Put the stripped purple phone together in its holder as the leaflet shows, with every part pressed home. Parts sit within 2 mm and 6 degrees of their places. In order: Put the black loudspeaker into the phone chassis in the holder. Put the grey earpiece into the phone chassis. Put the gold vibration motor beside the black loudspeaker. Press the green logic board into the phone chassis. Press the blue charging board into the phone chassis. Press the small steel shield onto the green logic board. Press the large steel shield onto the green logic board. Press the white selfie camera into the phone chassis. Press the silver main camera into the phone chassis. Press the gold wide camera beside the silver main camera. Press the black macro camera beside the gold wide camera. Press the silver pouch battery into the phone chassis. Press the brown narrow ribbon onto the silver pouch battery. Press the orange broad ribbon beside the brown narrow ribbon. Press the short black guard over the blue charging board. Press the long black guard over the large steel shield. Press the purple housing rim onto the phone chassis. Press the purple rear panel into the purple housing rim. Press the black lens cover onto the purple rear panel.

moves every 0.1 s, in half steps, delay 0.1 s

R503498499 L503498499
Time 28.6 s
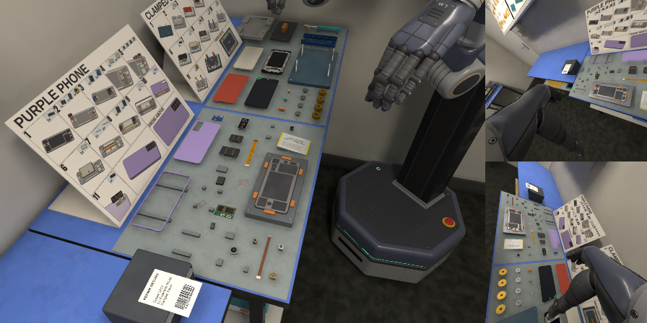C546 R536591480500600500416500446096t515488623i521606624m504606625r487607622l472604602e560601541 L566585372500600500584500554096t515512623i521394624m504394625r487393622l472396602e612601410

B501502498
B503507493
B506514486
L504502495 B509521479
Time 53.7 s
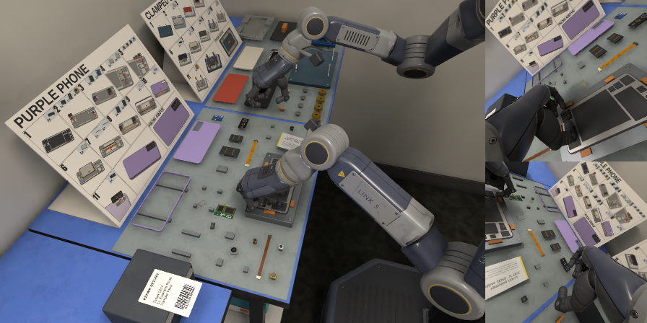C546 R517645443500600500404500474026t516518606i517575607m506544575r490540566l479539560e615618455 L510657369501600500597499474014t518473606i518433608m506455564r490458558l478458552e587637312

L501488496m500500502r500501502l500501501
L501490496i499500500m500501505r500500503
Lm500501507r500501503l501502503
L503500499m500500506l501502504
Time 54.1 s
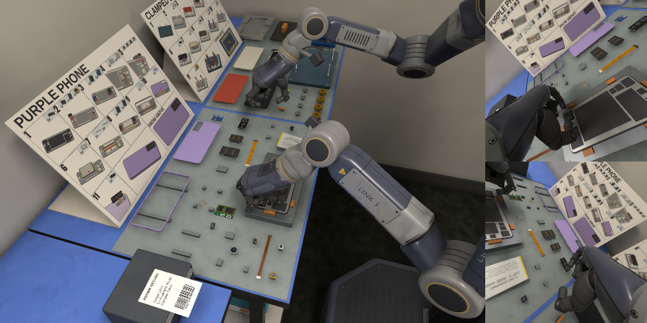C546 R517645443500600500404500474026t516518606i517575607m506544575r490540566l479539560e615618455 L510655369501600500597499474014t518473606i518433608m506456566r490459559l478459553e586637313

Lm500500505r500500502
Lt500496500i501504500r500500505l500500505
Lt499498499i500502499l500500503
L503502499500502500500t500497500i500503500m500500501
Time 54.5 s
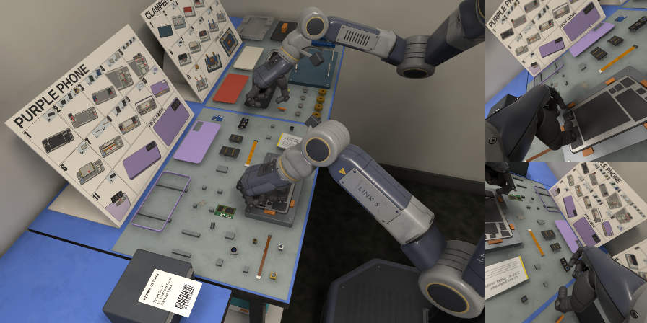C546 R517645443500600500404500474026t516518606i517575607m506544575r490540566l479539560e615618455 L510655369501600500597499474012t518473606i517434608m506456573r490459563l479461557e586637313

Lt500497500i500505500
L503502497501502503500
Lt500497500i501505500
Lt500497500i501505500
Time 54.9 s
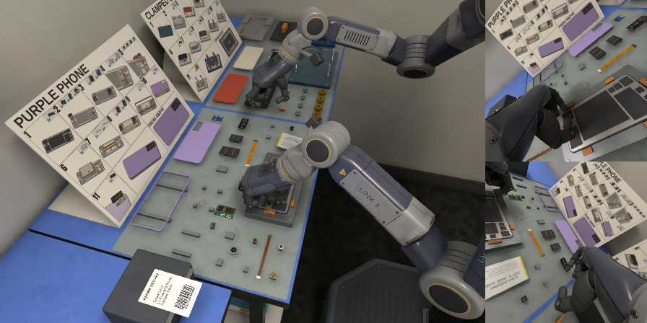C546 R517645443500600500404500474026t516518606i517575607m506544575r490540566l479539560e615618455 L510656369500600500596500473006t517469606i518439608m506457574r490459566l478461559e587637312

L501500498i501505500
Lt500497500i500505500
Lt500497500i500505500
Lt500497500i500505500
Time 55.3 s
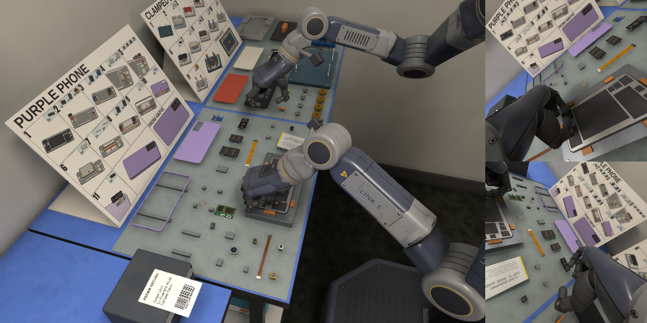C546 R517645443500600500404500474026t516518606i517575607m506544575r490540566l479539560e615618455 L510656369500600500596500473000t517465606i519444608m506457574r490459566l478461559e587637311

Lt500497500
Lt500497500
Lt500496500
L501504498t500495499
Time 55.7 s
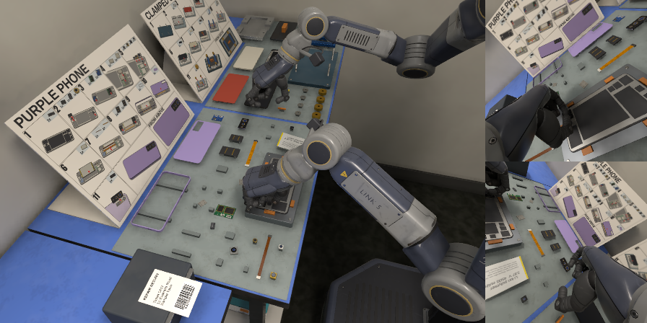C546 R517645443500600500404500474026t516518606i517575607m506544575r490540566l479539560e615618455 L510656369500600500596500473000t517462607i519449609m506457574r490459566l478461559e587637311

L501508498t500499499i500501499
L503510497t501498498i501504498m500500498r500500499l501500499
L503512497t501497497i501504497m500500497r500500497l501500497
L503512497i501504498m500500497
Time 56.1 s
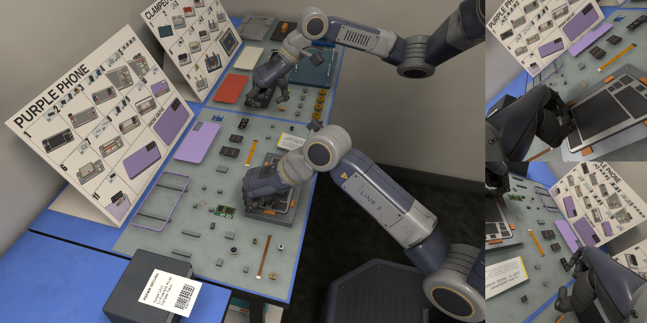C546 R517645443500600500404500474026t516518606i517575607m506544575r490540566l479539560e615618455 L510657369499600500596501473000t518460606i519449607m506456573r490459565l479461559e588637311

L503512497m500500497r500500497
Lm500500497r500500497l500500498
L505512498m500500497l500499498
Lt500496499m500500497r500500497l500499498
Lm500500497l500499498
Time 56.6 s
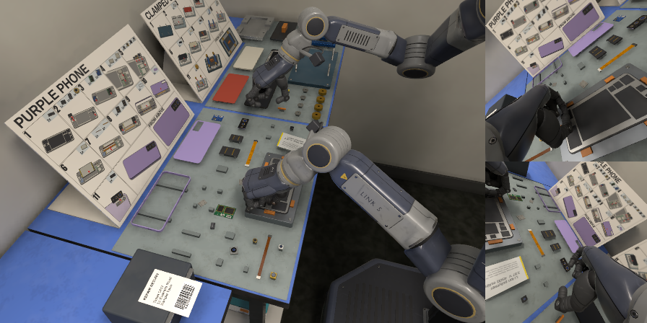C546 R517645443500600500404500474026t516518606i517575607m506544575r490540566l479539560e615618455 L510657369499600501596501473000t518460605i520450606m506456569r490459561l479461555e588637311

L503512497m500500497r500499498
L503514497m500499498r500499498l500499498
hold
R501498498 Lm500499499r500499499
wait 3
L505518498
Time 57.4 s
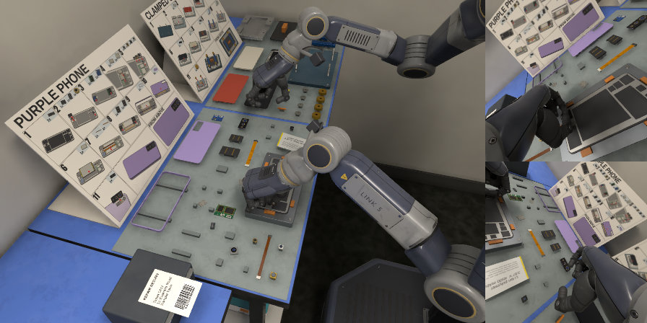C546 R518645443500600500404500474026t516518606i517575607m506544575r490540566l479539560e615618455 L510657369499600501596501473000t518460605i520450606m506455564r490458557l478459552e588637311

L505520498
L503522497
hold
L505524498
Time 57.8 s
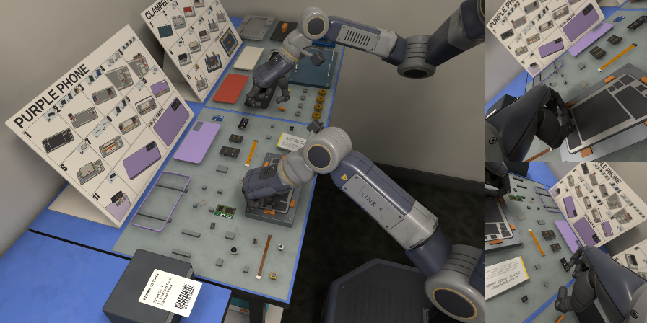C546 R518645443500600500404500474026t516518606i517575607m506544575r490540566l479539560e615618455 L510657369499600501596502473000t518460605i520450606m506455564r490458557l478459552e588637311

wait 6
L505516498
L505510498
L503502497
L503494497
